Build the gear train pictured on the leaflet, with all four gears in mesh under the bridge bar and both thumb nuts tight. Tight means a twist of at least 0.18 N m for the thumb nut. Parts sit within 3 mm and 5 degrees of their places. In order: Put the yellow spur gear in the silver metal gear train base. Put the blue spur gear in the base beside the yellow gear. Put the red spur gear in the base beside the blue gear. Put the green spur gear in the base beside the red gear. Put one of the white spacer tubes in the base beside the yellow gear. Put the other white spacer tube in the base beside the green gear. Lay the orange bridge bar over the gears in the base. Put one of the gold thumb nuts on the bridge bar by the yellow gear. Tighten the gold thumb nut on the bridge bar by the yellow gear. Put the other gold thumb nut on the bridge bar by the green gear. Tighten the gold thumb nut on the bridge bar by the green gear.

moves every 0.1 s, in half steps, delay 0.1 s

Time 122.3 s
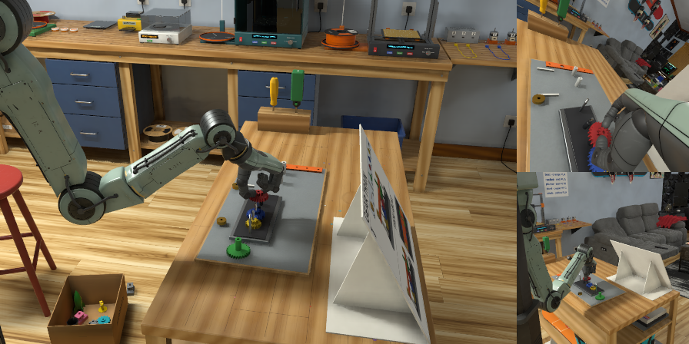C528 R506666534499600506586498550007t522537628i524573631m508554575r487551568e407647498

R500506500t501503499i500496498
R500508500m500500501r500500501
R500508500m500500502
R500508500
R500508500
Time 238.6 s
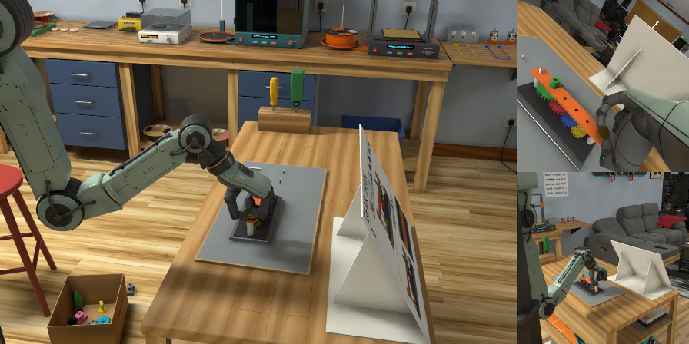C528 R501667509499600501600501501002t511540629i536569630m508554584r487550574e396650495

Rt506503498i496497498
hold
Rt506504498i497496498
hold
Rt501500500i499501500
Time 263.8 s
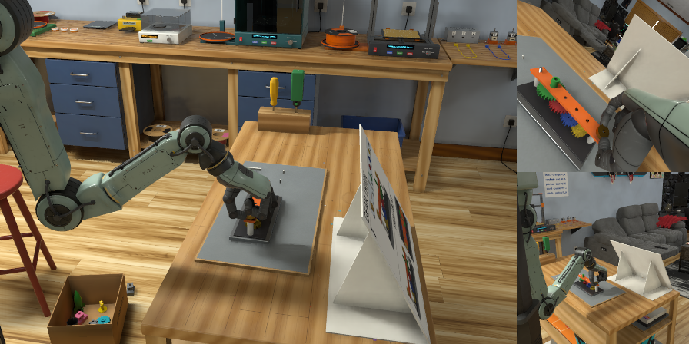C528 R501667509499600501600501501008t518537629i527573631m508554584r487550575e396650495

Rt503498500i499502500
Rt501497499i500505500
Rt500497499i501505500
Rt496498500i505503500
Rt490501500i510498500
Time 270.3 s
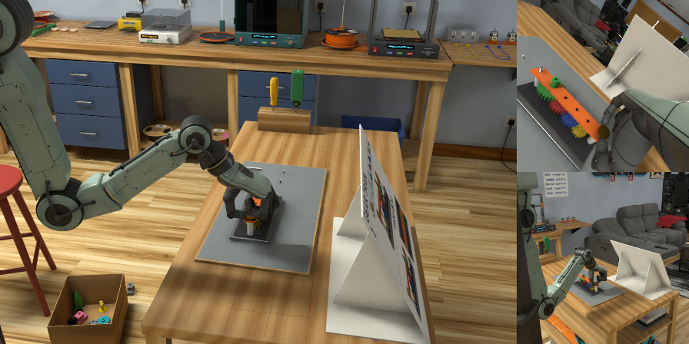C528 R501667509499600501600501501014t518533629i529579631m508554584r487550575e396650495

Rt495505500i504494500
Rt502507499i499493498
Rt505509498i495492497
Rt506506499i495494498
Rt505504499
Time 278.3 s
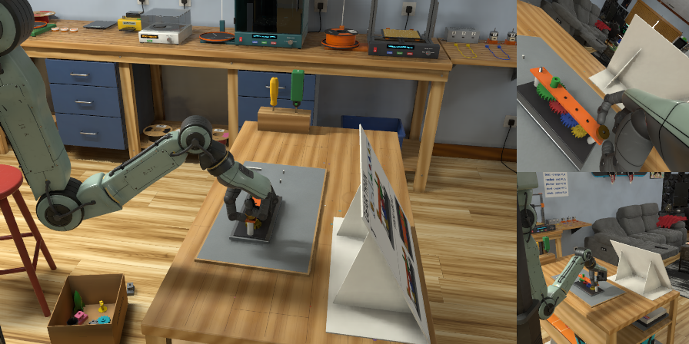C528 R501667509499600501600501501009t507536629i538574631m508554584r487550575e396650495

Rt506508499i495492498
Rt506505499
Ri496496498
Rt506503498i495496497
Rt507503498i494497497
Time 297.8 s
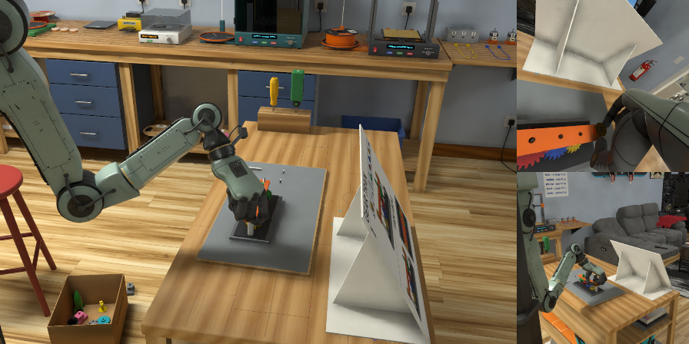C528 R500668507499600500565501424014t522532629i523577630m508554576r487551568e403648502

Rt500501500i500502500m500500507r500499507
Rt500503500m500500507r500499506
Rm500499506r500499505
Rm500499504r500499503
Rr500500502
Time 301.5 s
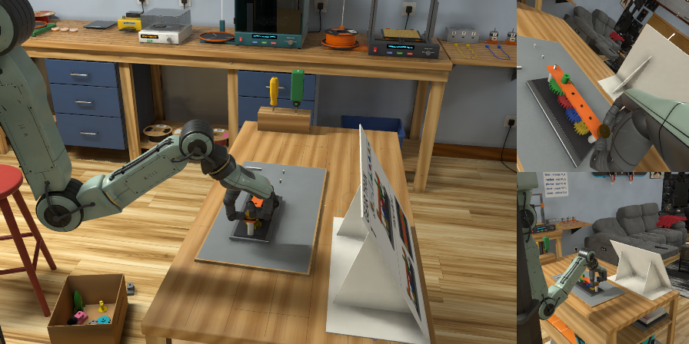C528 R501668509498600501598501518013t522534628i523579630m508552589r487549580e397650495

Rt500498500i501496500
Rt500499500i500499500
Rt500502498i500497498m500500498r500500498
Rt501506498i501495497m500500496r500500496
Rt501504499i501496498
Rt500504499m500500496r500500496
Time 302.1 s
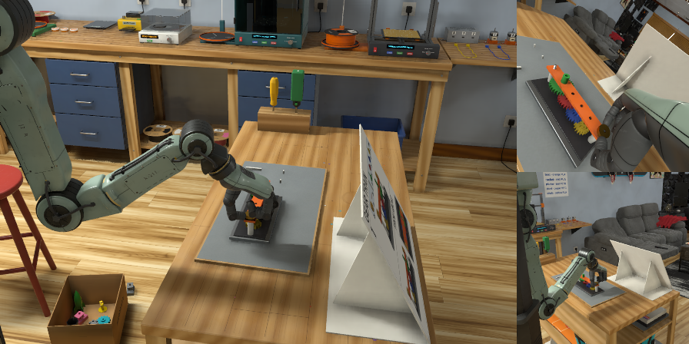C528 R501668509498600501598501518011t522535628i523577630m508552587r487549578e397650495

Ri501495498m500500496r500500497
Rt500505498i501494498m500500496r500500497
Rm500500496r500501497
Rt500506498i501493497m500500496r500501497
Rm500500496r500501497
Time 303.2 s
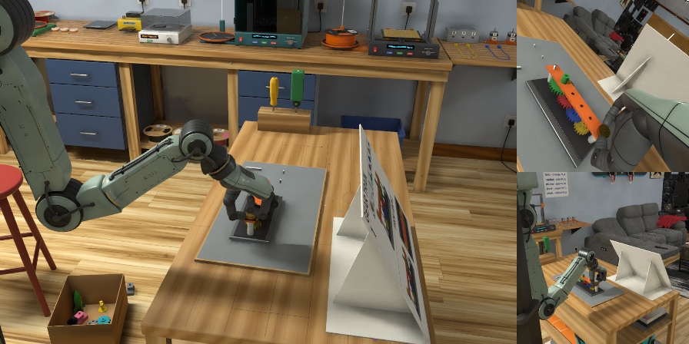C528 R501668509499600501598501517011t522536628i523577630m508554576r487551568e396650495

hold
hold
hold
hold
hold
Rt500505498i501493497
Ri501494498
hold
hold
hold
hold
hold
hold
hold
hold
hold
hold
hold
hold
hold
hold
hold
hold
hold
hold
hold
hold
hold
hold
hold
hold
hold
hold
hold
hold
hold
hold
hold
hold
hold
hold
hold
hold
hold
hold
Ri501493497
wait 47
Rt500505499
hold
hold
Rt500503499i500496498
Rt500501500i500499500
Rt500499500i500501500
hold
Rt500499500i500501500
Rt500498500i500502500
Rt500497500
hold
R500500500500502500500t500499500
R500500500501504498500
R499498502501508498500
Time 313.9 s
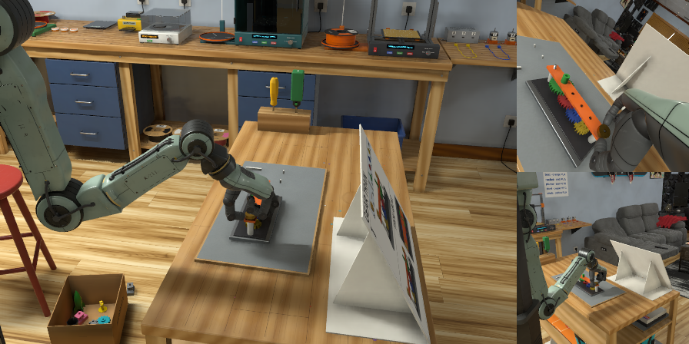C528 R501668509498600501599501517016t522532628i523580631m508554576r487551568e396650495

R498498501499512498500
R498498499499514498500t500501500i500501500m500499503r500499503
R500500500501512498500m500499508r500499506
R499500502501510498500m500498509r500499506
R498500499501508498500m500500507r500499507
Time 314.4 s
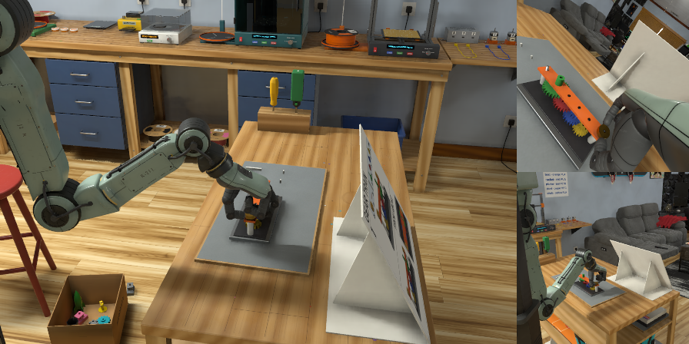C528 R501667509501600501600499507015t522532628i523581631m508553580r487550571e394650495

R498500499500506500500m500500505r500499506
Rm499501504r500499504
R500500500r500499502
Rm500500501
Rr500500501
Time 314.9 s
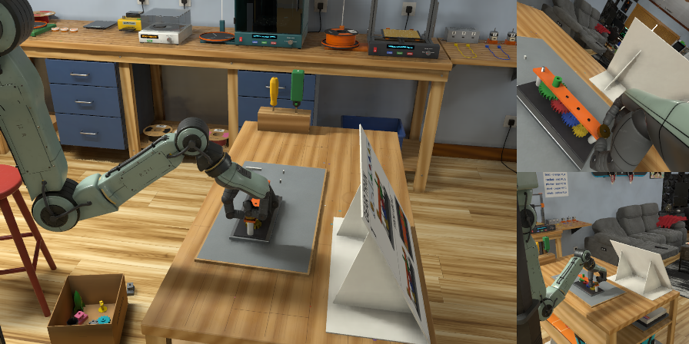C528 R501667509501600501600499502015t522532628i523581631m508553589r487549579e394650495

Rt500502501i500497500
Rt500505501i500495500
Rt500504500i500495500
Ri501495500
Rt500499499i500498499
Rt501506497i502492496m500500498r500500498
Rt502513494i503486492m500500496r500500496
Rt502515493i503483491
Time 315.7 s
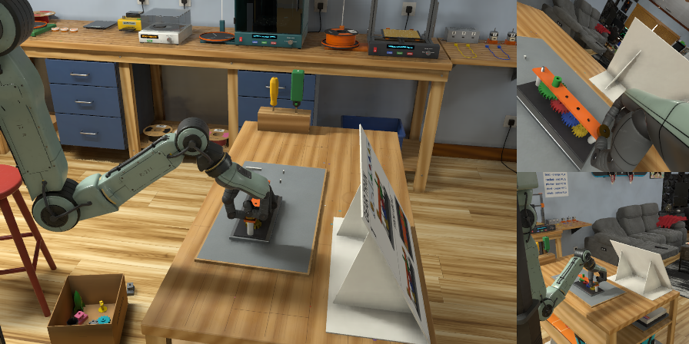C528 R501667509501600501600499502009t522536628i523576631m508552589r487549579e394650495

Rm500500496r500500496
Rt501516493i503482491m500500496r500500497
Rm500500496r500500497
Rm500500496r500501497
hold
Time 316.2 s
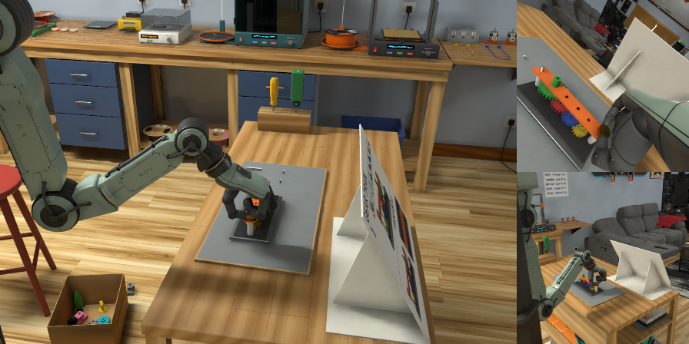C528 R501668509501600501600499502008t522537628i523576631m508553582r487549573e394650495

Rt502515493m500500496r500501497
hold
Ri504482490m500501497r500501497
hold
Rt501509496i502489495m500501500r500500499
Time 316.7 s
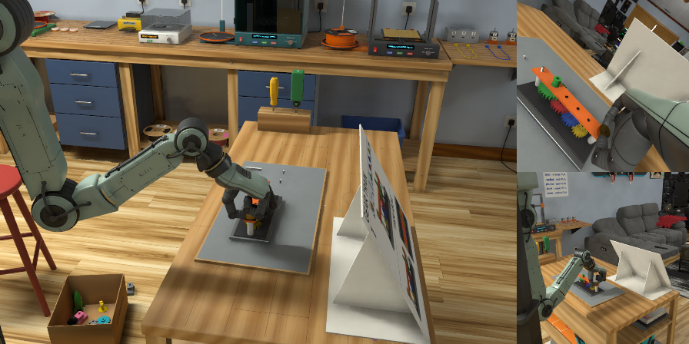C528 R501668509502600501600498502008t522537628i523576631m508553576r487550569e393650495

Rt500502499i500498499m500499501r500499501
Rt499500500i499500500
Rt500499500i500501500
Rt500499500i500501500r500500501
Rt500498500i500501500
Rt500497501i499503500
Rt500498500i499502500
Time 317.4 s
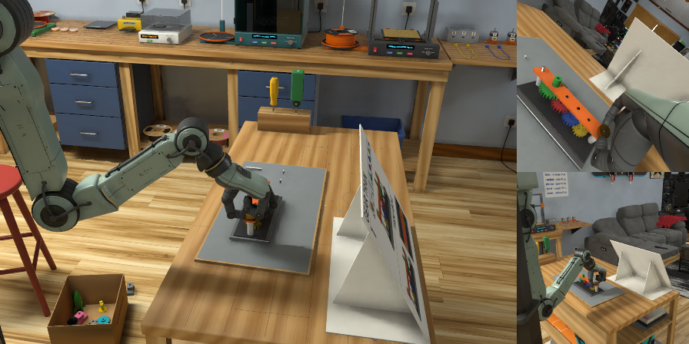C528 R501667509501600501600499502011t522535628i523578631m508553577r487550570e394650495

Rm500500505r500499504
Ri500500499m500500507r500499506
Rm500499508r500499507
Rm500500507r500500505
R500498500499500498500m500500505r500500504
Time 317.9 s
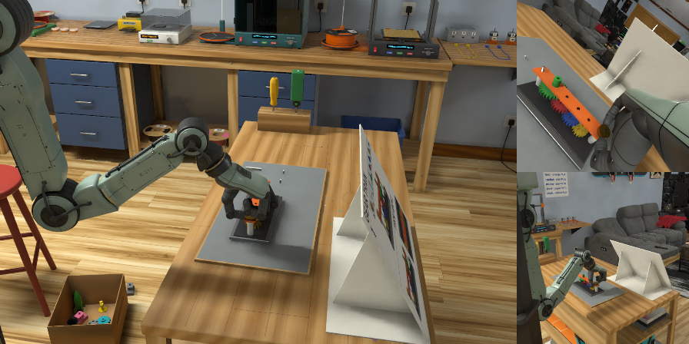C528 R501667509501600501600499502013t522533628i523580630m508552584r487549576e394650495

R500496500499500496500
R500496500501500496500
R500498500501500496500t500499500m500501501
hold
hold
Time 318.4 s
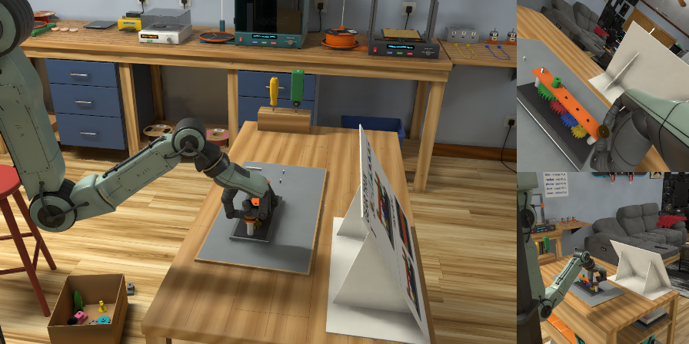C528 R501667509504600501600496502014t522533628i523580630m508552589r487549579e392650495

Rt500501500i500499500
Rt500504500i500496500
Rt500505500i500495500
Ri500495500
Rt500499500i500499500
Rt501505497i501493496m500500498r500500498
Rt502512494i503487493m500499496r500500496
Rt502515493i503485492
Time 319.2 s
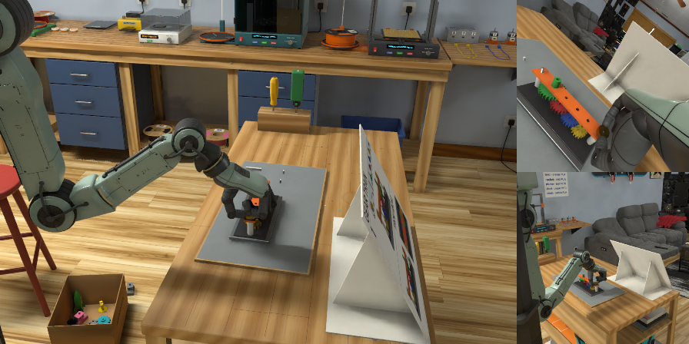C528 R501667509504600501600496502008t522537628i524575630m508553588r487549578e392650495

Rm500500496r500500496
R500498500t502516494i503484493m500500496r500500497
Ri503484492m500500496r500500497
Rm500500496r500501497
Rm500500496r500501497
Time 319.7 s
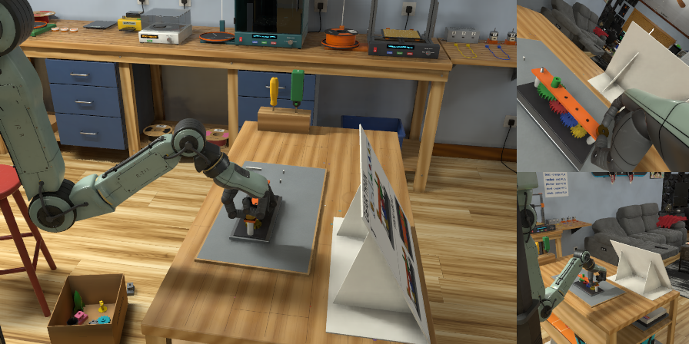C528 R501667509504600501600496502007t523537628i525575630m508552582r487549573e392650495

hold
Rm500501497r500501497
hold
R499500502500502500500
R499500502500504500500m500501499r499501499
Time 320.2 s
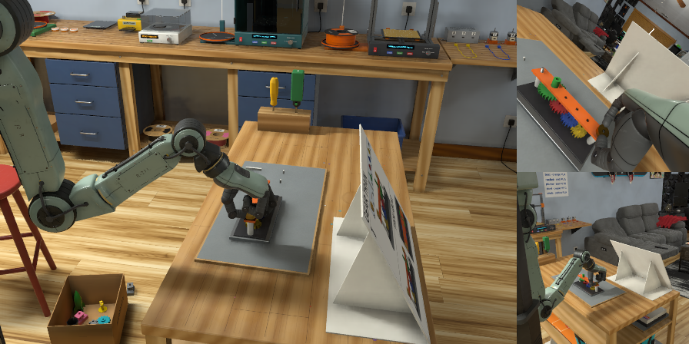C528 R501667509504600501600496502007t523537628i525575630m508553577r487550568e392650495

R499498502499506502500
R499498502499508502500
R500498500500508500500
R500498500500506500500
R500498500500506500500
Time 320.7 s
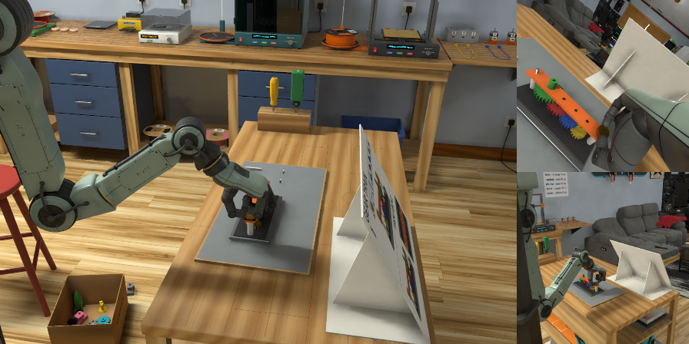C528 R501667509504600501600496496008t522538628i525575630m508554576r486551568e392650495

R500498500500506500500
R499498502500508500500
R499498502500508500500
R498498499499506502500
R498498499499506502500
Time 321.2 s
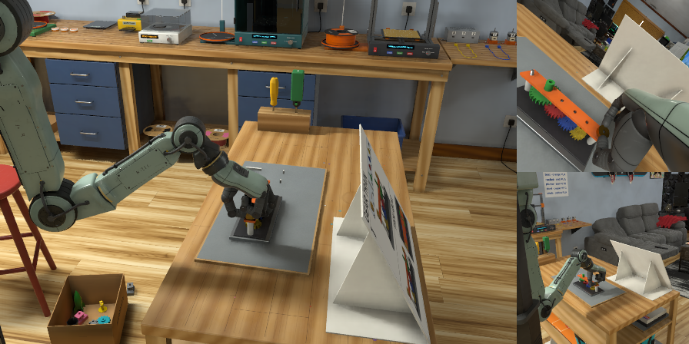C528 R501667509505600500599496490007t521538628i525575631m508554576r486551568e392650495

R498498499500508500500
R499498498500508500500
hold
R499498498500504500500
hold
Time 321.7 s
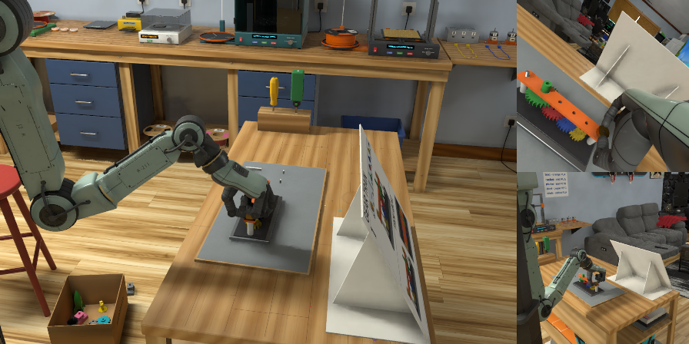C528 R501667509504600500599496485007t520538628i525575631m508554576r486551567e392650496

R499498498499504502500
Rt505516492
R498498499500504500500
hold
hold
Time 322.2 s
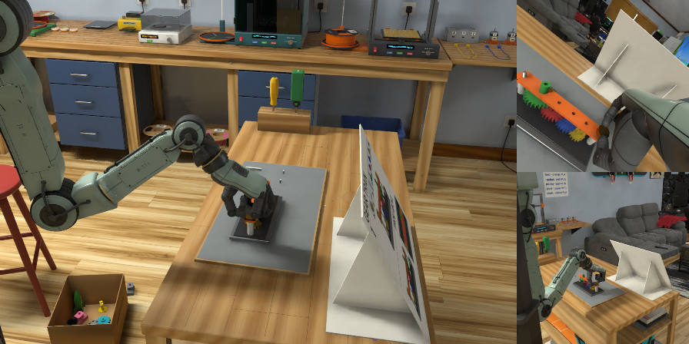C528 R501667509505600500598495483007t520538628i525575631m508554576r486551567e392650496

R499498498499504502500
hold
R499498498500504500500
hold
R498498499500504500500
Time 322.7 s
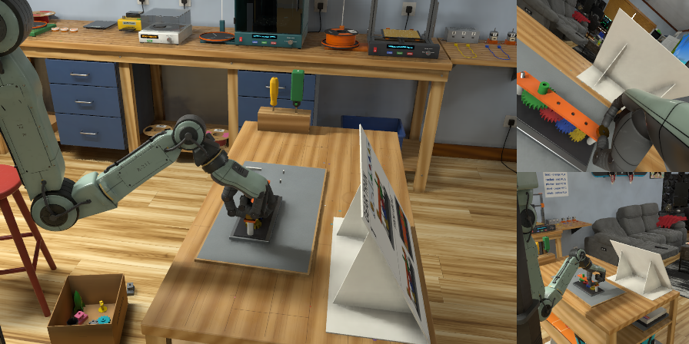C528 R501667509505600500598495481007t520538628i525575631m508554576r486551567e392650496

Rt506516492
R498498499499504502500
hold
hold
R498498499502504501500
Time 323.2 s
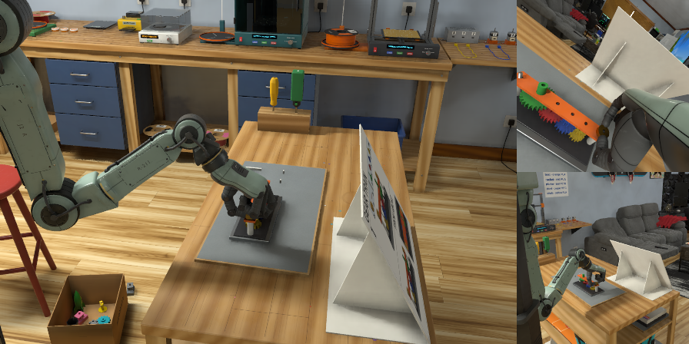C528 R501667509504600499598496479007t521538628i525575631m508554576r486551567e392650496

R498498499502506501500
R498500499500506500500
R498500499499508502500
R498500499499508502500
R498498499500508500500
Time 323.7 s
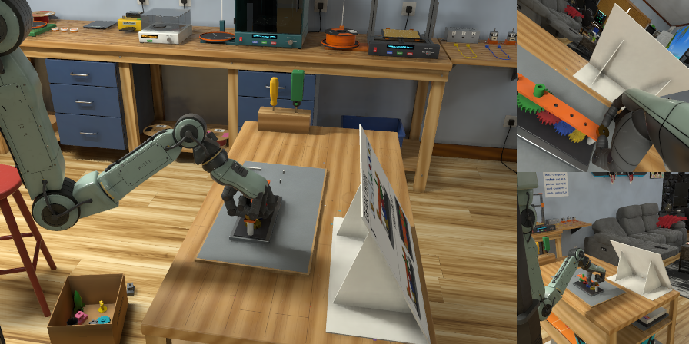C528 R501667509504600500597496474008t521538628i525575630m508554576r486551567e393650496

R498498499500508500500
R498498499499508502500
R498498499499508502500
R498498499500508500500
R498498501500508500500
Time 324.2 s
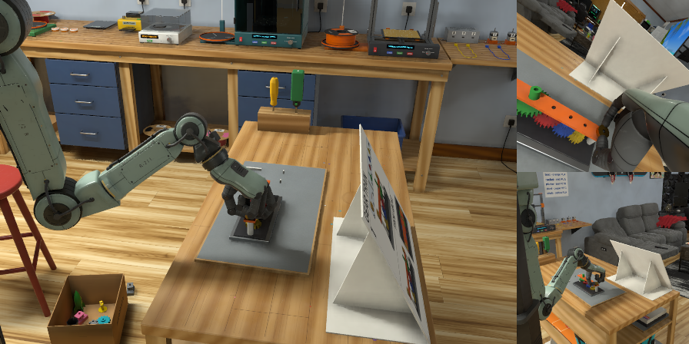C528 R501667509504600499595496469007t521538628i525575631m508554576r486551567e393650497

R498498499502508501500t506516493
R498498499501508502500
R498498499499508502500
R498498499500508500500
R498498499500506500500
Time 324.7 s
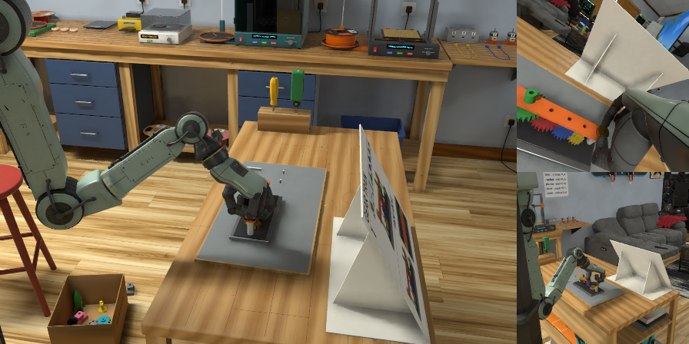C528 R501667509504600499593496463008t522538628i525575631m508554576r486551567e394650497

hold
R498498499500504500500
hold
R500500500500498500500
hold
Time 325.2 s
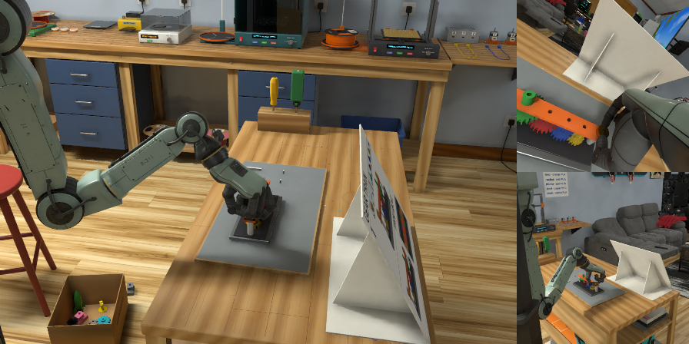C528 R501667509505600499592495461008t522538628i525575631m508554576r486551567e394650497

hold
hold
hold
R500498500500504500500
R500498500500506500500
R500498500499508502500
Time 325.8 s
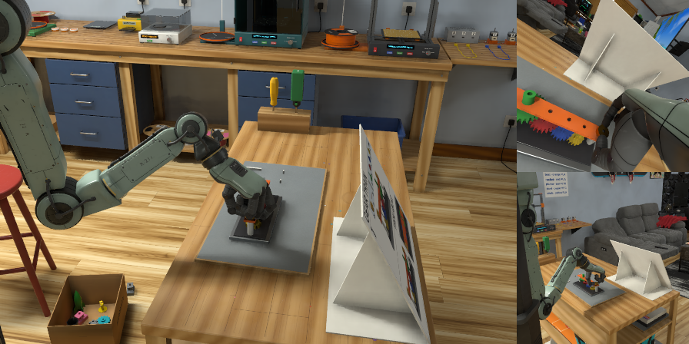C528 R501667509505600499592495461008t522538628i525575631m508554576r486551567e394650497

hold
R498498499500506500500
R498498501500508500500
hold
hold
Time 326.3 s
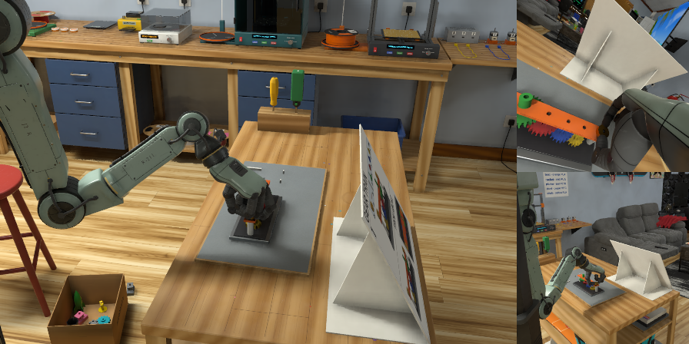C528 R501667509504600498590495456008t522538628i525575631m508554576r486551567e395650498

R498498499500504500500t507516493
hold
R499498502
R499498502502504501500
hold
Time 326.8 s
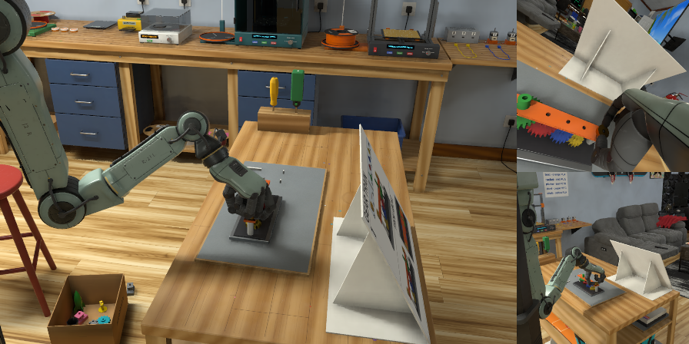C528 R501667509505600498589495455008t523538628i525575631m508554576r486551567e395650498

hold
R500498500500504500500
hold
hold
R498498499499504502500
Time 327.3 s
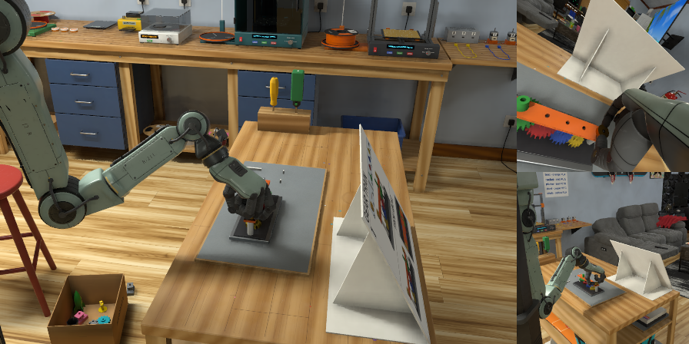C528 R501667509505600499588495453008t523537628i525575631m508554576r486551567e395650498

hold
hold
R500498500500502500500
R500498500500504500500
hold
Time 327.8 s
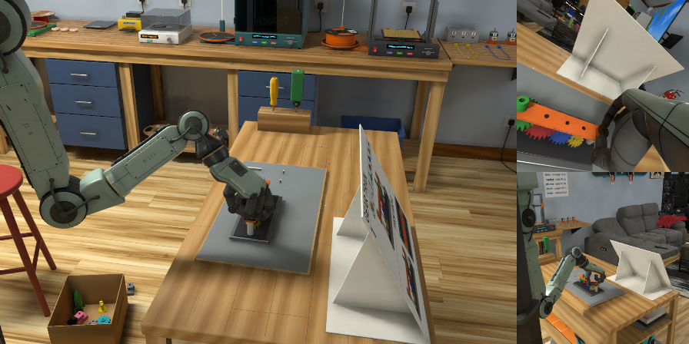C528 R501667509504600498588495452008t523537628i525575631m508554576r486551567e395650498

R500498500500504500500
hold
R500498500500504500500
hold
hold
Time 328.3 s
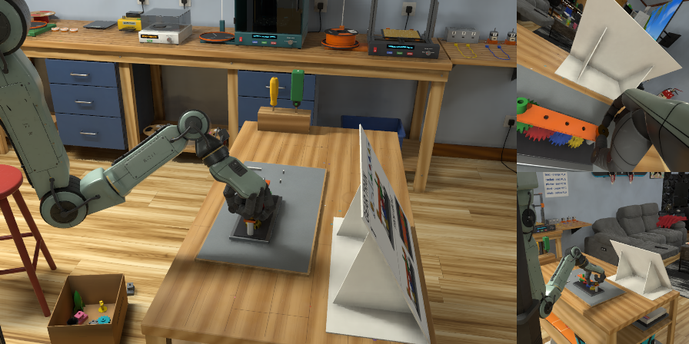C528 R501667509505600498587495450008t523537628i525575631m508554576r486551567e396650498

R500498500500504500500
hold
hold
R500498500499504502500
hold
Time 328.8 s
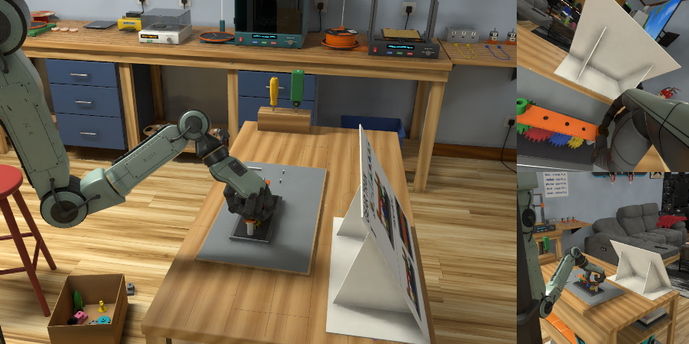C528 R501667509505600498586495449008t523537628i525575631m508554576r486551567e396650498

R498498501500504500500
hold
R498498499502504501500
R498498499502506501500
R498498499500506500500
